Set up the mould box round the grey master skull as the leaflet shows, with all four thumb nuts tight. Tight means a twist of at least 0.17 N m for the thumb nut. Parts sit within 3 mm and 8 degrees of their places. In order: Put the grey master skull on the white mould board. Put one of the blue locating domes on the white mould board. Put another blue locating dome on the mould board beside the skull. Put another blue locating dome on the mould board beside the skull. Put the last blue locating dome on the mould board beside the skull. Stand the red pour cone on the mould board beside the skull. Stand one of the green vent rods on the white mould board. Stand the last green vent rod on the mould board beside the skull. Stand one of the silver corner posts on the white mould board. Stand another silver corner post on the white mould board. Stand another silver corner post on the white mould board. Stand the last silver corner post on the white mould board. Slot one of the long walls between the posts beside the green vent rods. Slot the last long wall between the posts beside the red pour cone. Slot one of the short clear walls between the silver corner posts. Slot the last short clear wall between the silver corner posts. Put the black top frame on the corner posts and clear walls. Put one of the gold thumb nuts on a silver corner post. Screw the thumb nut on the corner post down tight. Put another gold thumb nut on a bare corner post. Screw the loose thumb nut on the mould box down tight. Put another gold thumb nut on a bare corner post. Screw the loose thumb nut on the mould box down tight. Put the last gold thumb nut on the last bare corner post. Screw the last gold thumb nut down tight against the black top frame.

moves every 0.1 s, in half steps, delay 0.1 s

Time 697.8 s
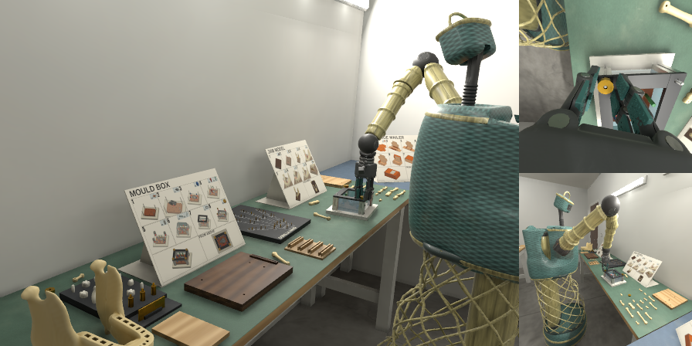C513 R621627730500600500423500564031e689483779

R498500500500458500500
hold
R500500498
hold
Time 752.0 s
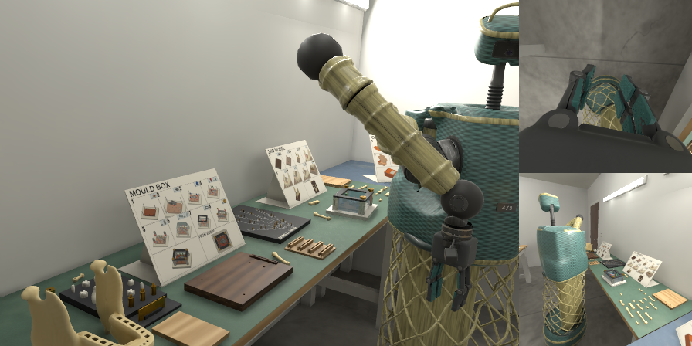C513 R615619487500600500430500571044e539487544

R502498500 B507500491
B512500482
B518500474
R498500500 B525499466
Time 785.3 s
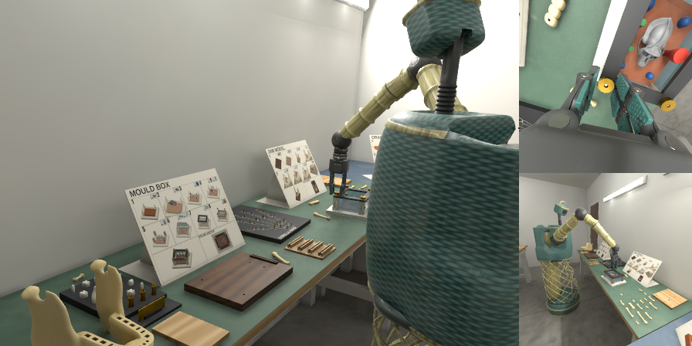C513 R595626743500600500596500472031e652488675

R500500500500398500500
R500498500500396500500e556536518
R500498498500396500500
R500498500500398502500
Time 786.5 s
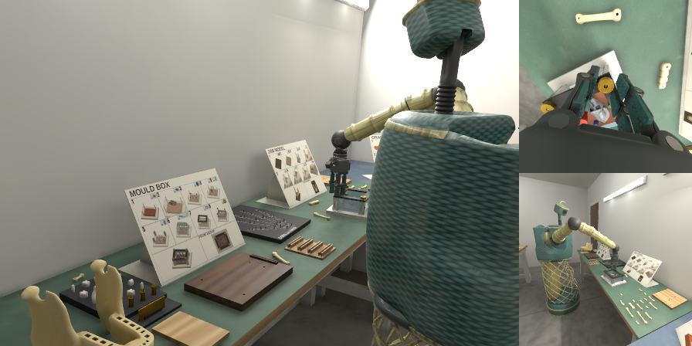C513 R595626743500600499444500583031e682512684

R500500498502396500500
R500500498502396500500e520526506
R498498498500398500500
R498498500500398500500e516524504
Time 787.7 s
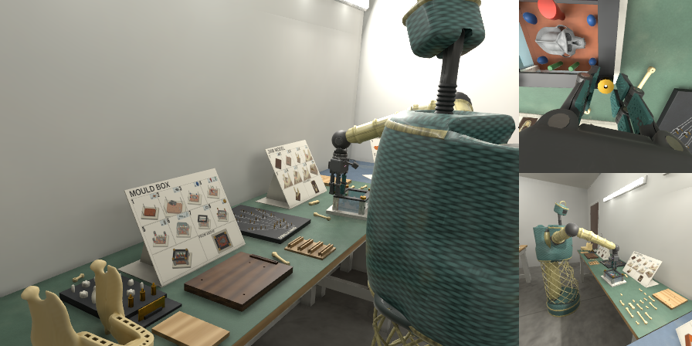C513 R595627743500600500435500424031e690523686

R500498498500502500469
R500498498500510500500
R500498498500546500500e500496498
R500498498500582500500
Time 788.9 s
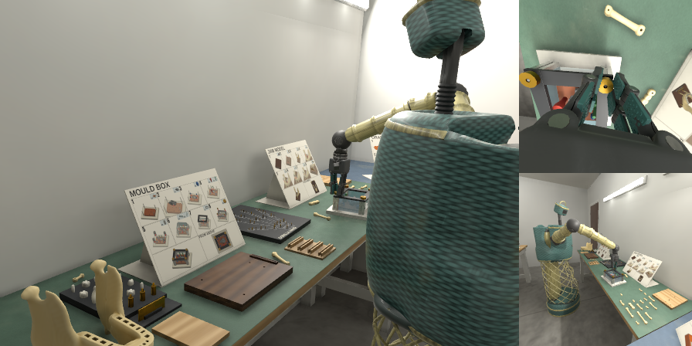C513 R595627743500600500427500569020e685515685

R500500498500604500500e476474494
R500500498498604498500
R500500498498604498500e470470492
R498500498500604498500
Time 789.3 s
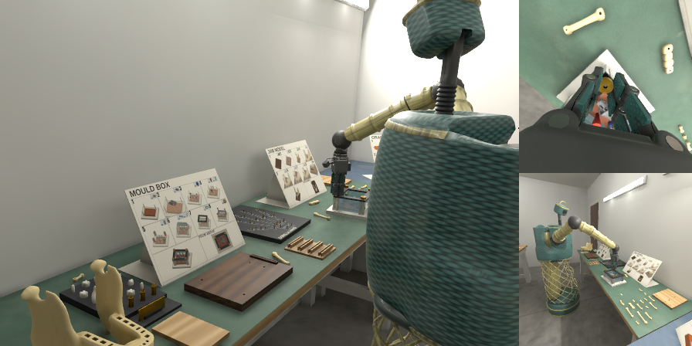C513 R595627743499600500498500600020e679508683

R498500498500604498500e466468490
R498500498500604500500
R500500498500604500500
R498500498498604498500e454464486
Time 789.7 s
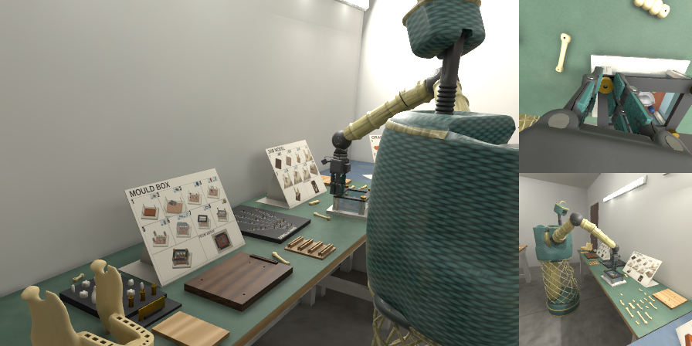C513 R595627743499600500570500571019e672501681

R498500498498606498500
R498500498500604498500
R498500496500604498500e444466482
R498500496500604498500
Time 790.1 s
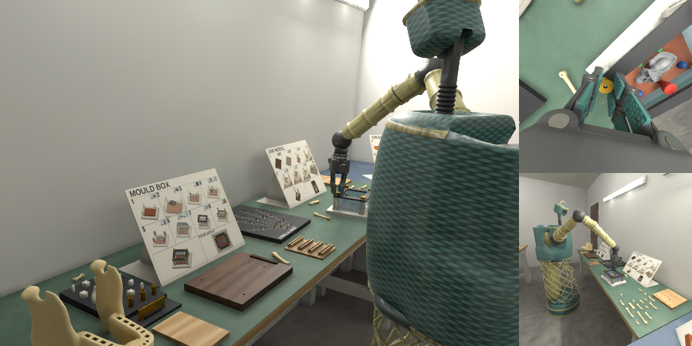C513 R595626743499600500599501490019e659492677

R498500496500604498500
R498502496500604498500e436474480
R496502496498604498500
R498502496498604500500
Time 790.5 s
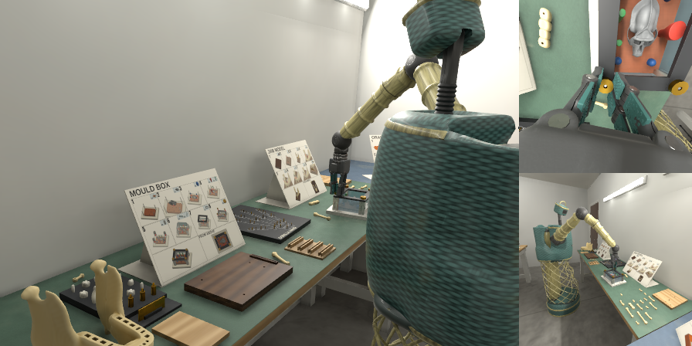C513 R595626743499600500562500422019e645486673

R496502496500604498500
R496502496500604498500e428488476
R496502496498604498500
R496502496498604500500
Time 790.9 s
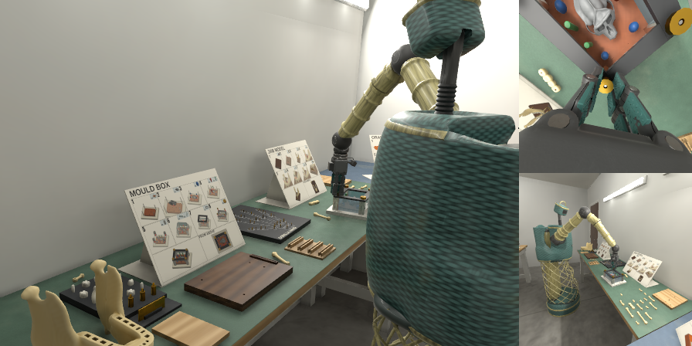C513 R595626744499600500497500400019e634483668

R496504496498604498500e428498476
R496504496498604498500
R496504494498602498500
R496504494500596498500e432508478
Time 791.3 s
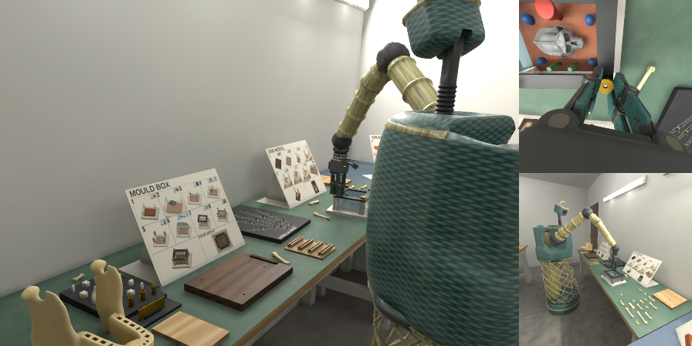C513 R595626744499600500427500432019e619482663

R496504494500560498500
hold
R496504496498502500500
hold
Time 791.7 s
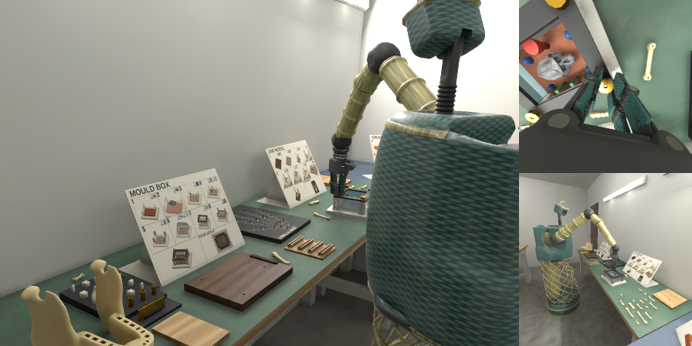C513 R595626744500600501407500463019e610483660

R498500500500500500500
hold
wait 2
R500500500500500500500
hold
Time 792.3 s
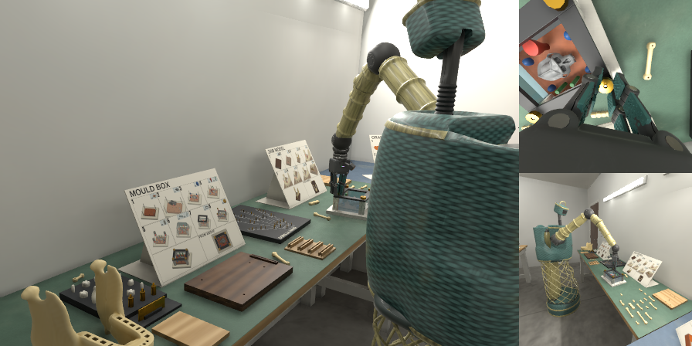C513 R595626744500600501406500465019e610483660

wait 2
R500500500500498500514
R498502498500496500511
R496504496498488500500e488504496
R498502496498460500500
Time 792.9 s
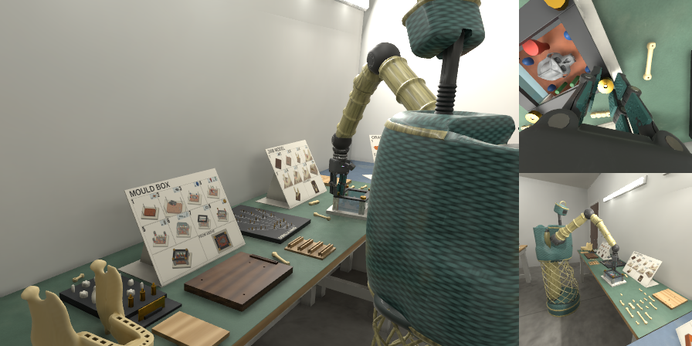C513 R595626744500600501407500463030e610483660

R498500498500430500500
R502498498500410500500
R502498498500402502500
R498498500500398502500
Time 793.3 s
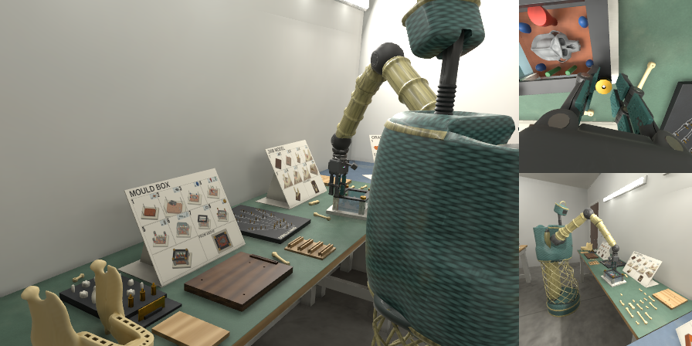C513 R595627743500600500441500419031e619482664

R498498500500398500500
R500498500500398500500e570504524
R500498500500396502500
R502498500500398502500
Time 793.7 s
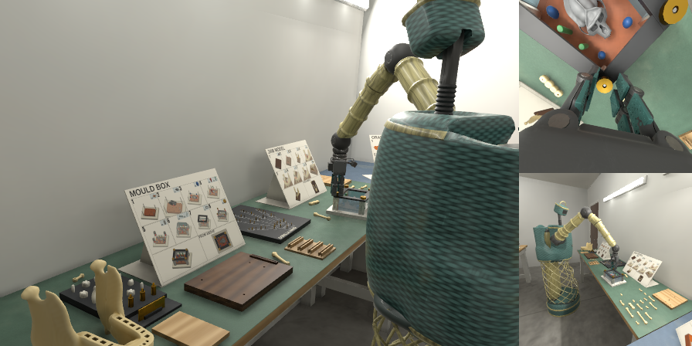C513 R595627743500600500516500401031e634483669

R500500500500398500500e568516524
R498500498500398500500
R500498498500398500500
R500498498500398500500e566526522
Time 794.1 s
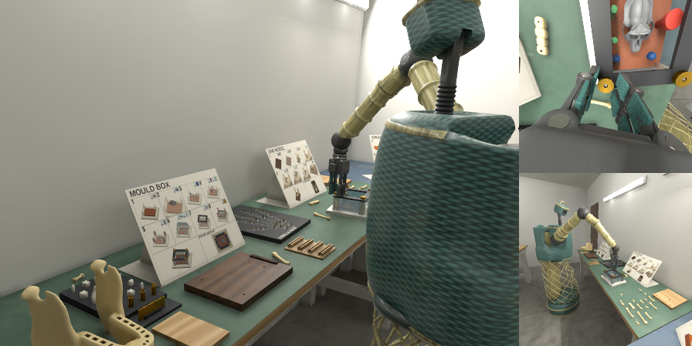C513 R595627743500600500581500441031e648487673

R498498500500398502500
R500500500500398502500
R502500500500398500500e558534520
R500500498500398500500
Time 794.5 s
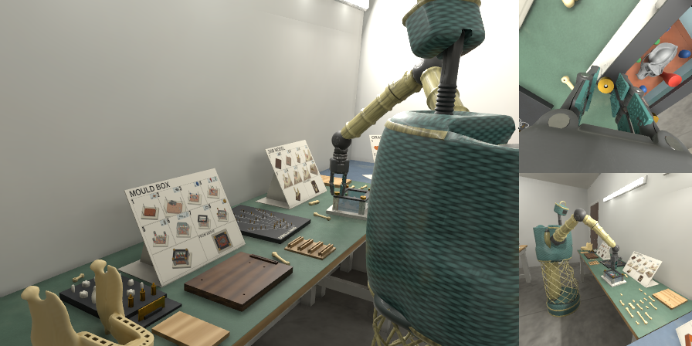C513 R595627743500600500600500506031e658492677

R500498498500398500500
R500498500500398500500e548536514
R498498500500398500500
R500500498500396500500
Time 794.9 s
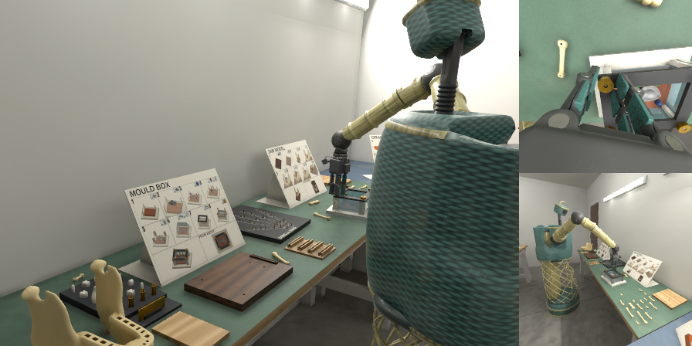C513 R595626743500600500567500574031e669499680

R500500498500396502500e540536512
R498498498500398502500
R500498500500398500500e532534510
R498500500500396500500
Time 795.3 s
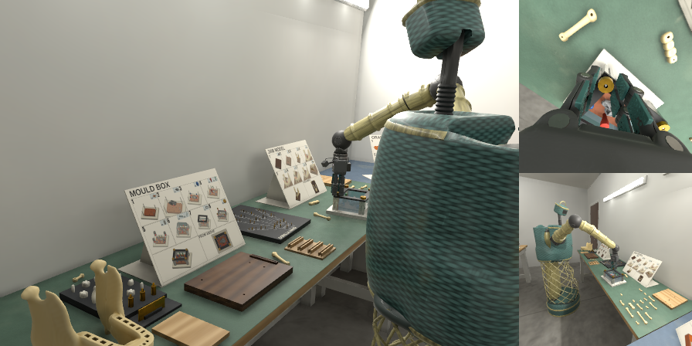C513 R595627743500600500495500600031e678506683

R498500500500396500500e528532508
R500500498500398500500
R500500498500398502500
R498498498500396502500e522526504
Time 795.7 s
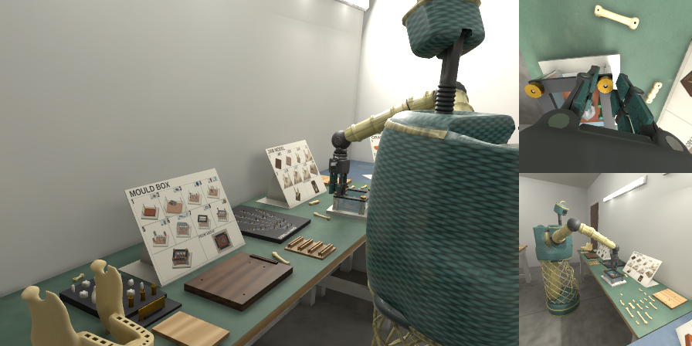C513 R595627743500600500419500559031e684514685

R500498498500396500500
R500498500502398500500e516528506
R498500498500400500500
R500500498500430500500
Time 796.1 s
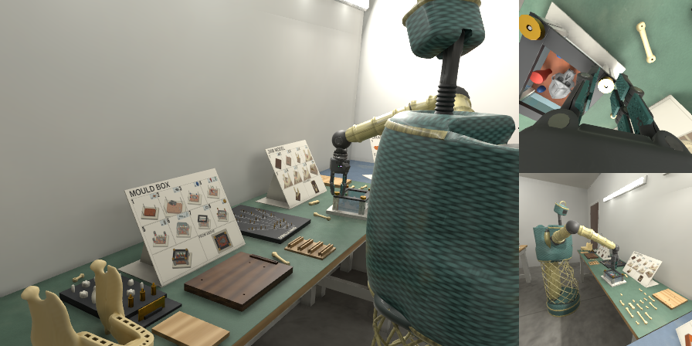C513 R595626743500600500400500494031e687519685

R498498500500468500500
hold
hold
R500500498500502500469
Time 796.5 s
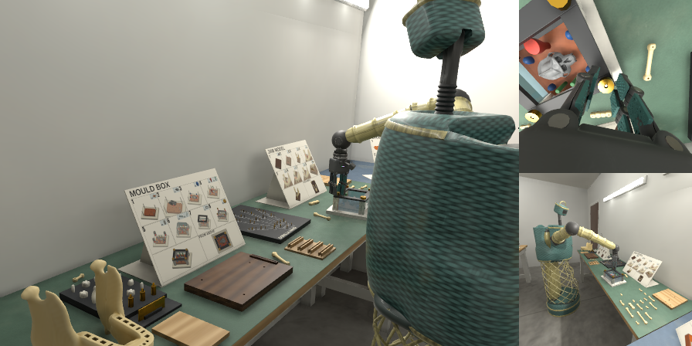C513 R595627743500600500407500462031e688521686

R500500498500510500500
R500498498500546500500
R500498500500582500500e494486496
R500498500500600500500
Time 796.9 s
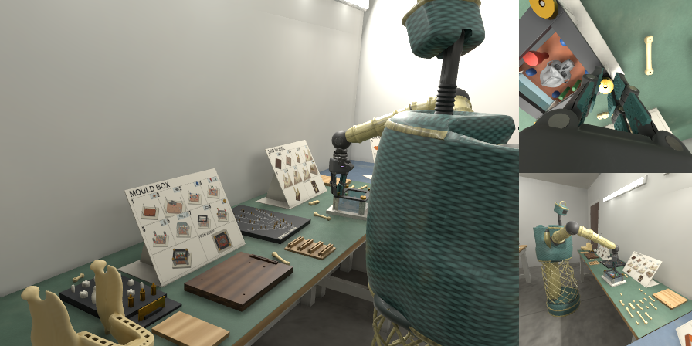C513 R595627743500600499400500494020e687519685

R500498500500604500500e486478496
R500498498500604498500
R500498498500604498500e482474494
R500498498500602498500
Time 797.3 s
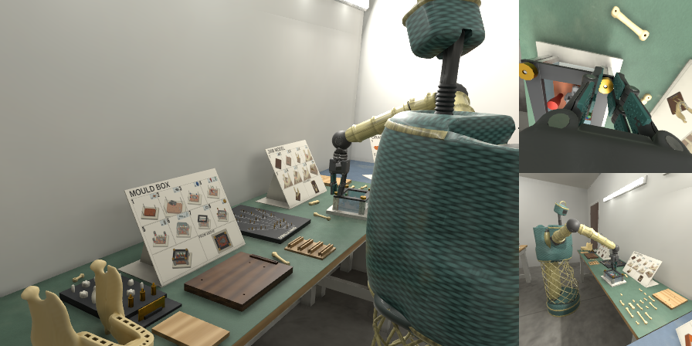C513 R595627743499600500426500567020e684514684

R500498498500602498500e476472494
R500498498500604498500
R500498498500606498500e470468492
R500498498500604498500
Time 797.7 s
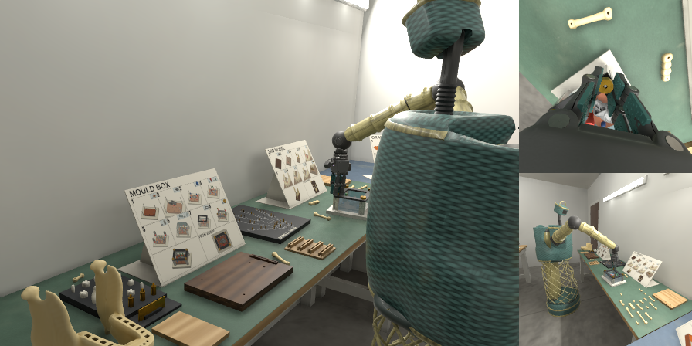C513 R595627743499600500485500599020e680509683

R500498498500604498500
R500498498498604498500e462466490
R500498498498604500500
R500498498500602500500e458466486
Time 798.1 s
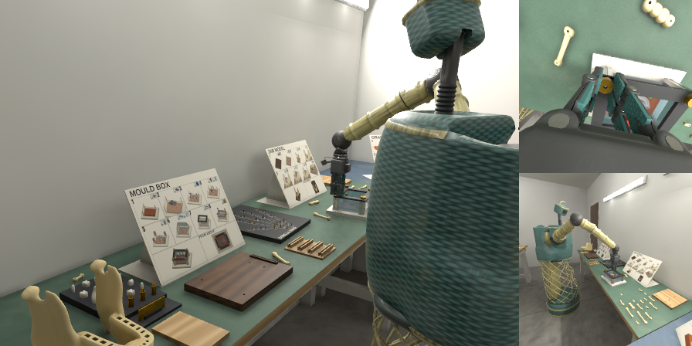C513 R595627743499600500567501574019e670500680

R500498498500604498500
R498498498500604498500e448466484
R498498498500604498500
R498500496498604498500
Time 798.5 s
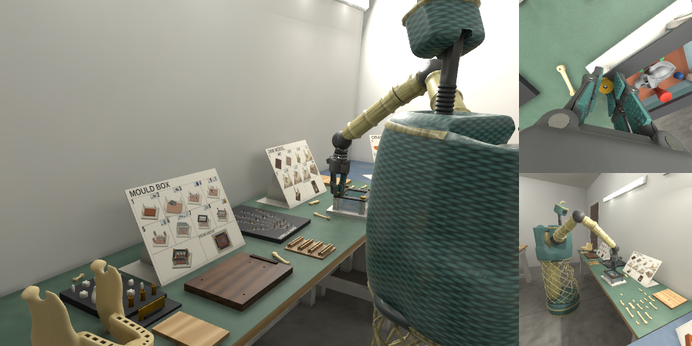C513 R595627743499600500599501513019e663494678

R498500496498602498500e438470482
R498500496500604498500
R498500496500604498500
R498500496500602498500e434480478
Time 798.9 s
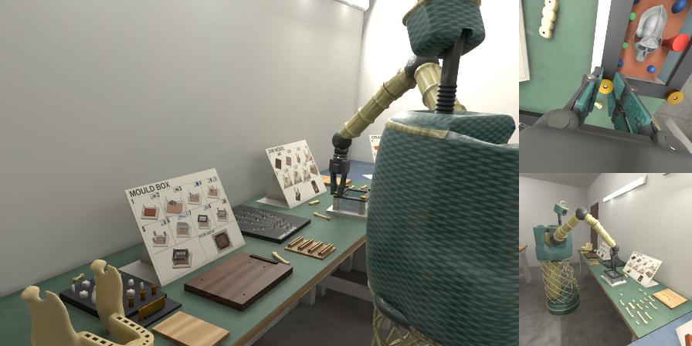C513 R595627743499600500573501432019e646486673

R498500496498602498500
R498500496498602498500
R498502496498604498500
R496502496500604498500e428492476
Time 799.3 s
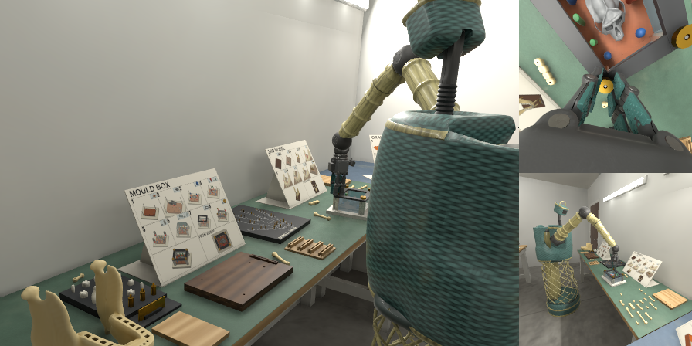C513 R595627744499600500513500401019e635483669

R496502496500602498500
R498502496498602498500
R496502496498604498500e428504476
R496502496498604498500
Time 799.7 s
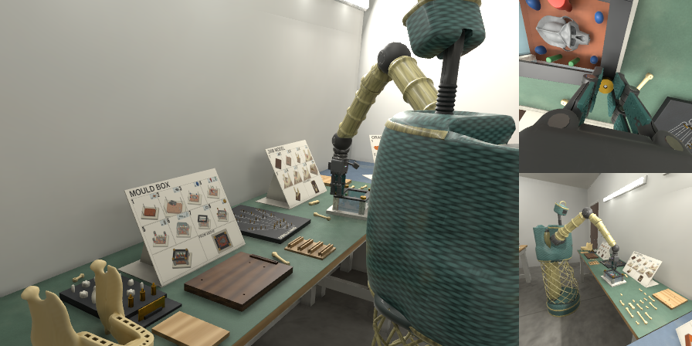C513 R595626744499600500439500421019e620482664

R496502494500596498500
R496502496500560498500
hold
R498502496498502500500
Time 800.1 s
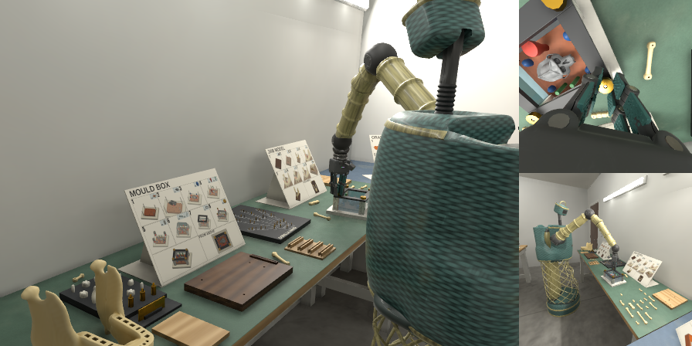C513 R595626744500600501406500467019e607483659

hold
R496502496500498500515
R496502494500498500511
R496502496498490500500e492504498
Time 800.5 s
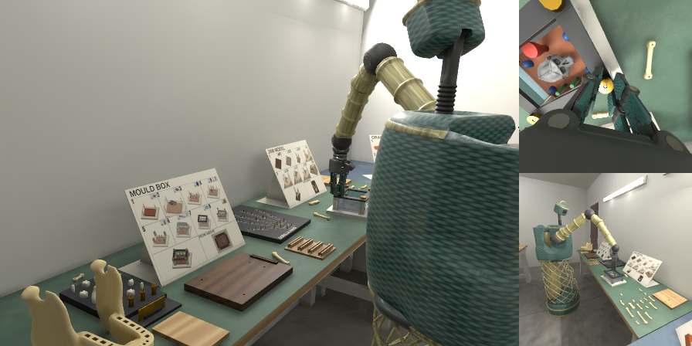C513 R595627743500600501406500466031e606483659

R500502498498460500500
R500500500500428500500
R502498500500408502500
R502498500500404502500
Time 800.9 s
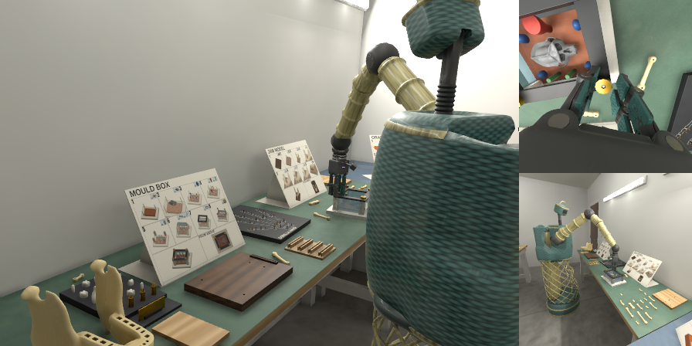C513 R595627743500600500431500427031e613483662

R500498500500400500500
R498498498500400500500
R498498498500400500500e570502524
R500498500500400502500
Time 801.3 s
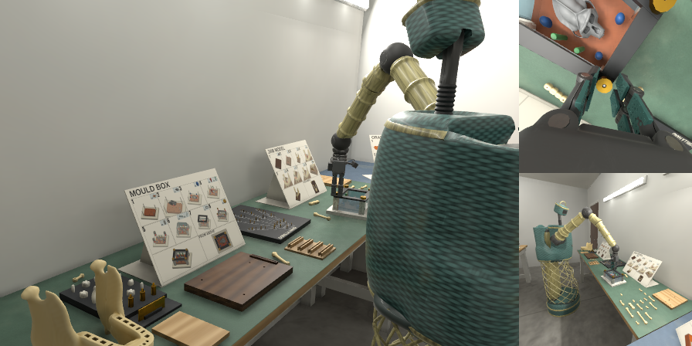C513 R595627743500600500491500400031e622482665

R500498500500400502500
R500500500500402500500
R498500498500402500500e566516524
R498498498500400500500
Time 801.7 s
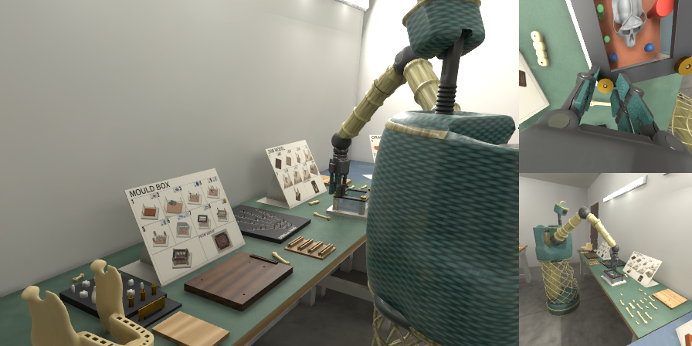C513 R595627743500600500569500428031e641485671

R502498500500400502500
R502500500500402502500e566526522
R500498500500402500500
R498498500500400500500e560530520
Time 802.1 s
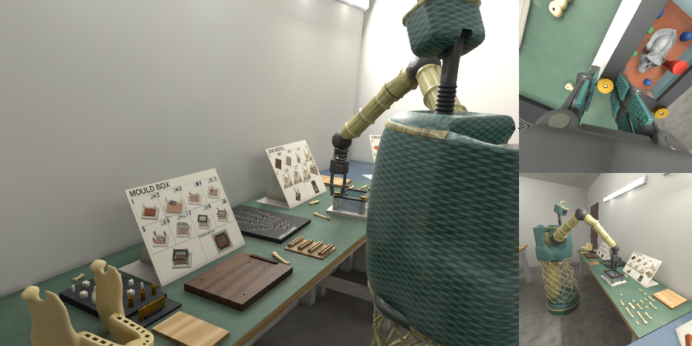C513 R595627743500600500600500496031e655490676

R498498498500400500500
R500500498500400500500e554534518
R500500500500402500500
R500498500500402502500
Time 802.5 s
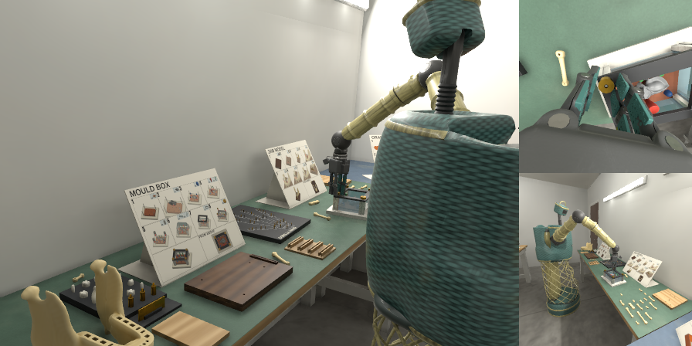C513 R595627743500600500575500566031e666497679

R500498498500400502500e548536514
R500500498500402500500
R500500500500434500500
R498498500500474500500
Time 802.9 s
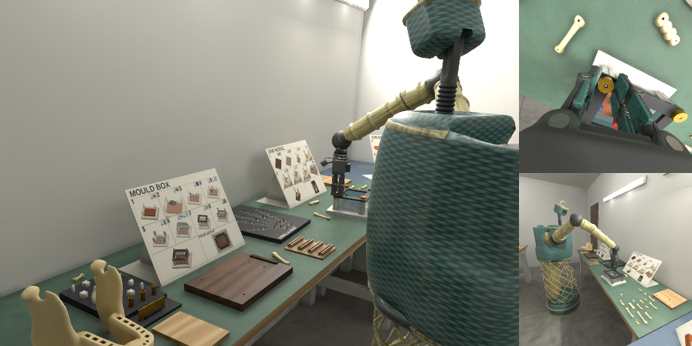C513 R595627743500600500523500597031e673502681

hold
hold
R500500498500502500469
R500500500500510500500
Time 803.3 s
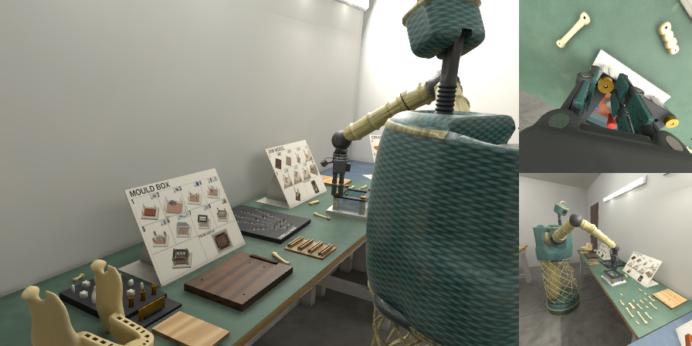C513 R595627743500600500518500598031e674503682

R500500500500542500500e490490496
R500498498502576500500
R498498498500592500500e466470488
R498498498500596498500
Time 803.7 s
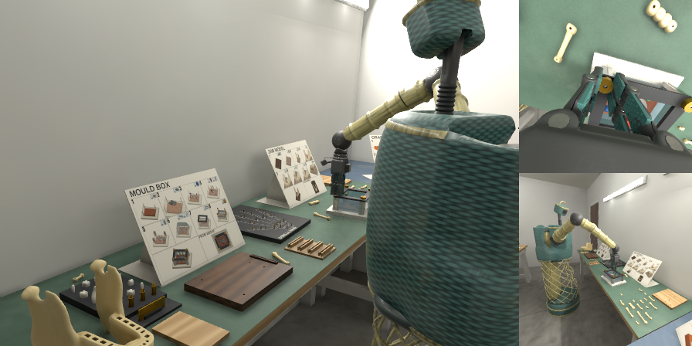C513 R595627743499600500554500584020e671501681

R498500498500598498500e454468486
R498500498500598500500
R500500498500596500500
R500500498500596498500e444470482
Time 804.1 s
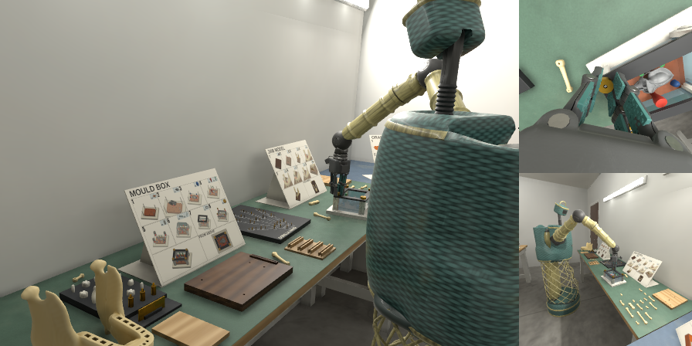C513 R595627743499600500597501526020e662494678

R498500496500596498500
R498500496500596498500
R498500496498596498500
R498500496498596498500e440482482
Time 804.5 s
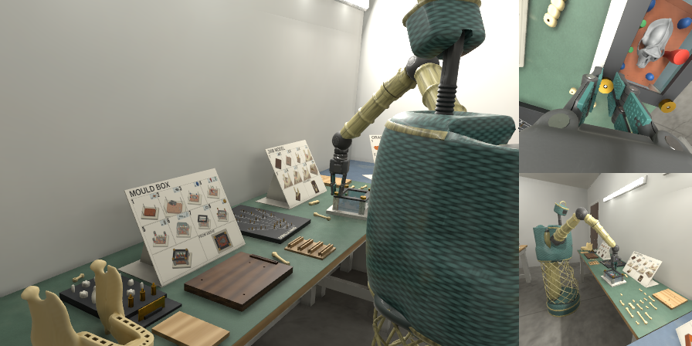C513 R595627743499600500585501447020e646486673

R498500496500596498500
R498502496500596498500
R498502496498596498500e434490480
R498502496498590498500
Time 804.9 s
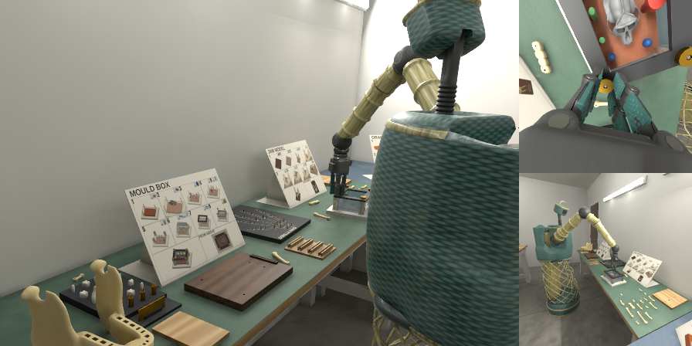C513 R595627744500600500527500404020e633483668

R498502496500556500500
R498500496500520500500
hold
hold
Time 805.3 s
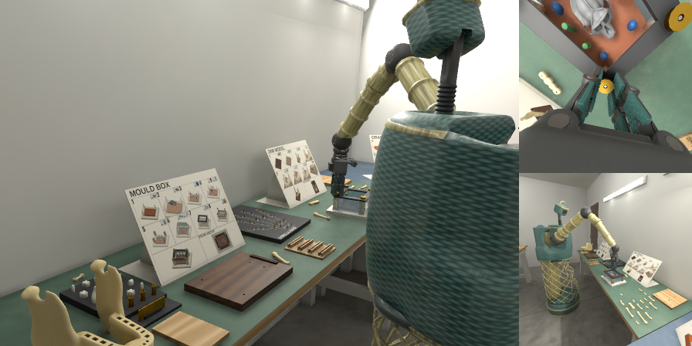C513 R595627744500600500503500400020e628482667

R500500500500500500500
hold
hold
hold
R498500498500500500520
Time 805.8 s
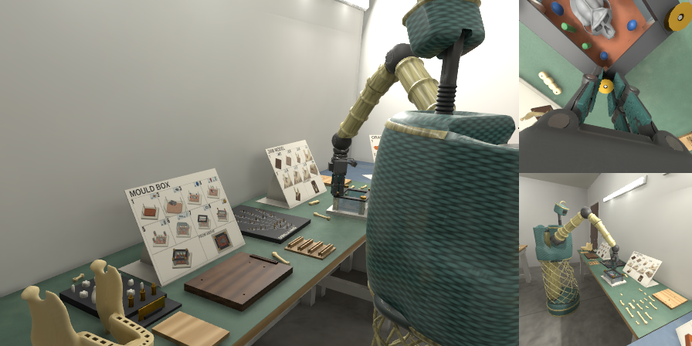C513 R595627744500600500503500400020e628482667

hold
hold
R500498500
R500490500
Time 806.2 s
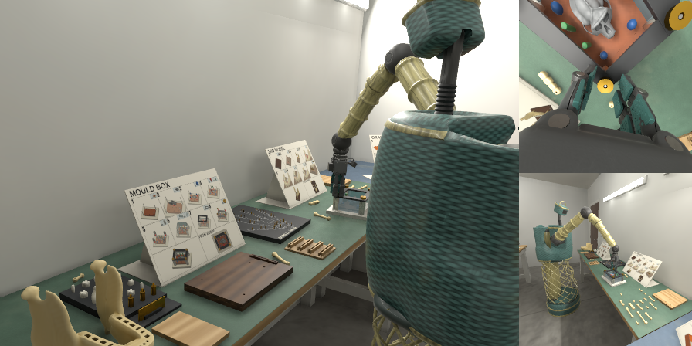C513 R595627744500600500503500400040e627482667

R498474498
R498452492
R500430486
R502418472
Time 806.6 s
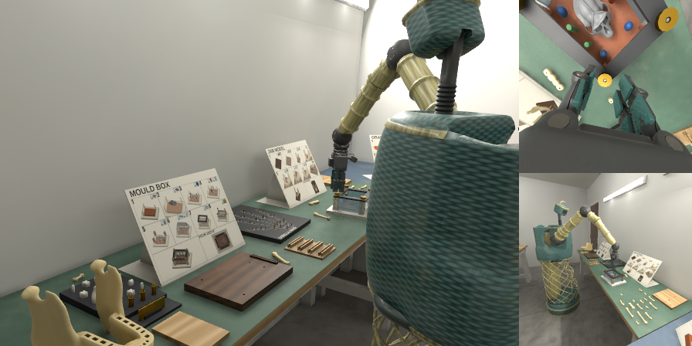C513 R595620743500600500502500400040e628479664

R506420448e520436446
R510430430e522434440
R512446422e518440440
R510462426e512452446
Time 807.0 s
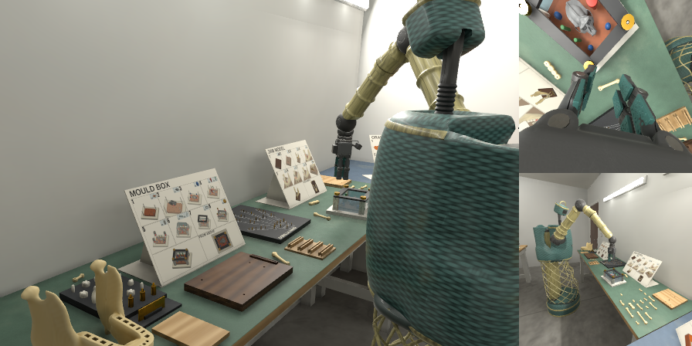C513 R597602729499600501503501400040e633462649

R508472438498500498500e508462454
R506478450
R504482462
R502486474
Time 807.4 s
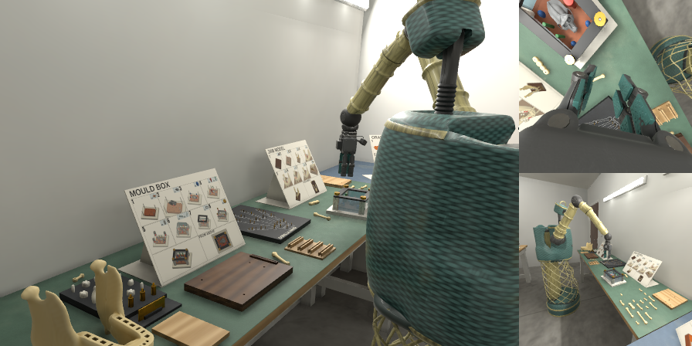C513 R598597718500600501503501400040e634456641

R502494486
hold
hold
hold
